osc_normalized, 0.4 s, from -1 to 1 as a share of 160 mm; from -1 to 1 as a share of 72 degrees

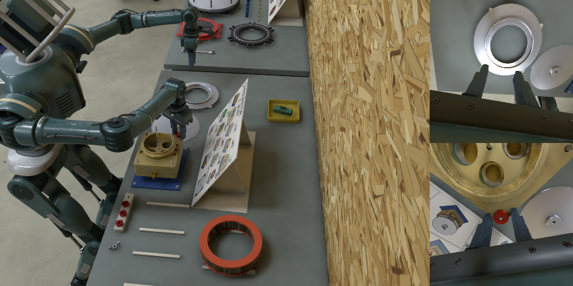R 472 57 932, 0 0 -100, -83 56 1, 32. L 456 472 972, 0 -18 -98, 2 -98 18, 43. Base. Camera 769 -1126 2019, -10 72 -68, 99 12 -1

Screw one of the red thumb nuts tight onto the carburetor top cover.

[0.000, 0.000, 0.000, 0.000, 0.000, -0.004, 0.99, 0.000, 0.000, 0.000, 0.000, 0.000, 0.000, 0.21, 0.000, 0.000, 0.000]
